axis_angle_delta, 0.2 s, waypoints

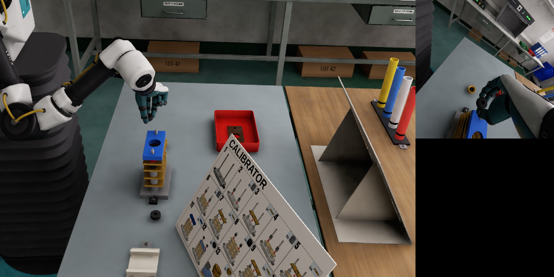R 433 -271 993, 0 0 -100, 29 96 0, 20, tips 15 27 124, 24 63 125, 6 61 125, -10 43 56, -22 41 51. Base. Camera 498 -1347 1683, 8 81 -58, 100 -8 3

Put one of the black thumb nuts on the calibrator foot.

position: 2.0 -2.4 -0.4; rotation: 0.02 0.02 1.00 5.4; gripper: 0.6; thumb: 0.1 1.7 -0.4; index: -0.1 -0.7 -0.2; middle: 0.0 -0.8 -0.3; ring: 0.0 0.0 0.0; little: 0.1 0.0 0.0
base: 0.0 0.0 0.0
